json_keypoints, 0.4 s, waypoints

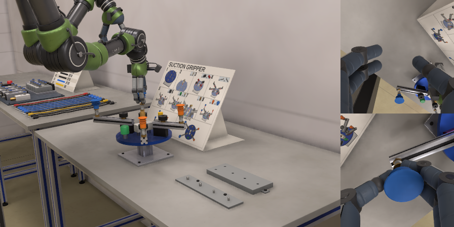R 469 145 157, -3 -9 -100, -50 -86 9, 4, tips 0 -9 141, 12 13 145, -12 10 144. L 429 348 346, 0 0 -100, 81 -58 0, 40, tips 0 29 146, 12 -28 147, -12 -28 147. Base. Camera 76 -1347 490, 31 92 -25, 94 -33 -5
{"right": {"points": [472.9, 154.9, 276.7, 475.4, 154.9, 156.1, 463.4, 134.5, 158.2], "thumb": [0.0, -9.1, 140.7], "index": [11.5, 13.1, 144.6], "middle": [-11.5, 10.3, 143.6]}, "left": {"points": [429.7, 348.3, 465.6, 454.0, 330.2, 345.6, 404.9, 365.3, 345.6], "thumb": [0.0, 29.3, 145.6], "index": [11.5, -28.1, 146.9], "middle": [-11.5, -28.2, 146.6]}, "base": [0.0, 0.0, 0.000]}

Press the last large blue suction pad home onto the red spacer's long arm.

{"right": {"points": [472.9, 155.0, 271.9, 474.4, 153.3, 151.5, 464.3, 136.2, 153.3], "thumb": [0.0, 14.9, 126.4], "index": [11.5, -10.3, 133.1], "middle": [-11.5, -8.8, 134.3]}, "left": {"points": [429.7, 348.0, 465.6, 454.2, 329.9, 345.6, 404.8, 365.3, 345.6], "thumb": [0.0, 29.5, 145.6], "index": [11.5, -28.2, 146.8], "middle": [-11.5, -28.5, 146.7]}}
